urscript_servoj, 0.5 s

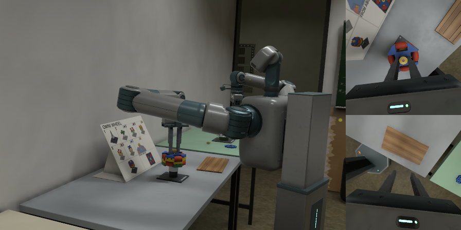R joints 118 64 -92 130 -66 99 -153, 421 -314 255, 0 0 -100, 66 -75 0, 52. L joints 101 34 -94 122 -81 87 -117, 490 118 145, 0 0 -100, -41 -91 0, 29. Torso joints 654. Base. Camera -627 1360 540, 67 -73 -13, -73 -68 4
servoj([2.0536, 1.1098, -1.6138, 2.2718, -1.1579, 1.7264, -2.6732]) # right
rq_move(151) # right
servoj([1.7603, 0.5974, -1.6399, 2.1250, -1.4200, 1.5187, -2.0499]) # left
rq_move(198) # left
set_torso([0.654])
set_base([0.000, 0.000, 0.0000])

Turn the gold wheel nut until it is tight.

servoj([2.0518, 1.1102, -1.6150, 2.2733, -1.1605, 1.7246, -2.6730]) # right
servoj([1.7199, 0.5972, -1.5958, 2.1239, -1.4353, 1.5562, -2.8499]) # left
rq_move(168) # left
set_torso([0.655])
set_base([0.000, 0.000, -0.0005])
